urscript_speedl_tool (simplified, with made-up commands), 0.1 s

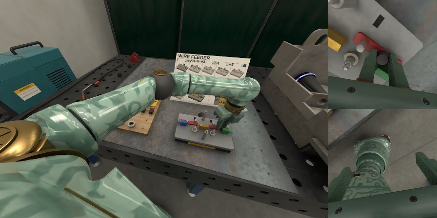R 306 161 15, 0 100 0, 82 0 -57, 110. L 274 421 318, 0 100 1, 98 0 19, 21. Base. Head 35 44. Camera 493, 0 70 72, 100 0 0

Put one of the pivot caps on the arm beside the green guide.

right: speedl(in_tool([0.000, 0.000, 0.000, 0.00, 0.00, 0.00]), a=5)
right: rq_move(0)
left: speedl(in_tool([0.001, 0.000, -0.025, 0.00, 0.00, 0.00]), a=5)
left: rq_move(227)
set_base([0.000, 0.000, 0.00])
set_head([0.00, 0.00])
